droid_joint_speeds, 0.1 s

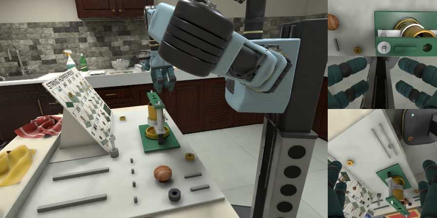R joints 98 57 -69 106 -70 102 61, 437 -200 249, 3 26 -97, -99 11 0, 112, tips 18 -66 131, 19 66 131, -19 66 131, -19 -66 131. L joints 116 54 -88 123 -62 100 5, 347 160 220, -4 -2 -100, 39 -92 0, 37, tips 18 27 111, 19 -26 111, -19 -27 111, -19 26 111. Torso joints 657. Base. Camera 229 754 377, 19 -92 -34, -98 -18 -4

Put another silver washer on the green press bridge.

[-0.12, -0.20, -0.03, -0.23, 0.00, 0.05, -0.60, 0.00, 0.000, 0.010, 0.000, 0.000, -0.012, 0.000, 0.000, 0.000, 0.000, 0.000, 0.012, 0.000, 0.14, 0.32, 0.02, 0.11, 0.14, 0.11, 0.11, 0.64, 0.000, 0.016, 0.011, 0.000, -0.019, 0.014, 0.000, -0.019, 0.014, 0.000, 0.019, 0.014, 0.000, 0.000, 0.000, 0.00]
